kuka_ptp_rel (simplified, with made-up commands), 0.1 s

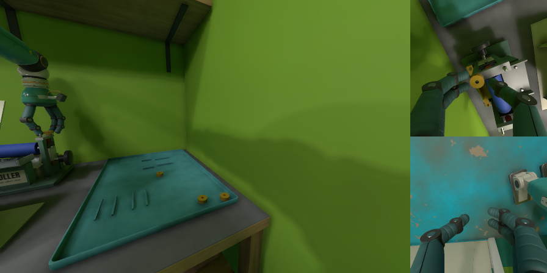R joints -1 34 -76 53 -31 -18 37, -83 -336 347, 0 0 -100, 34 94 0, 33, tips 0 -26 146, 12 24 147, -12 24 147. L joints 102 127 -122 48 -56 80 163, 99 824 973, 0 0 -100, -67 -75 0, 32, tips 0 25 145, 12 -25 147, -12 -24 146. Torso joints 449. Base. Head 46 11. Camera 170 67 1047, 68 70 -19, 72 -70 0

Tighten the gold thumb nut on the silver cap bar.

R: GRIP(33.2)
L: PTP_REL {A1 -0.14, A2 -0.04, A3 0.30, A4 -0.03, A5 -0.08, A6 0.14, A7 0.08}
L: GRIP(19.9)
L: SET_thumb({thumb_x 0.0, thumb_y -1.6, thumb_z 0.0})
L: SET_index({index_x 0.0, index_y 1.5, index_z -0.5})
L: SET_middle({middle_x 0.0, middle_y 1.2, middle_z 0.0})
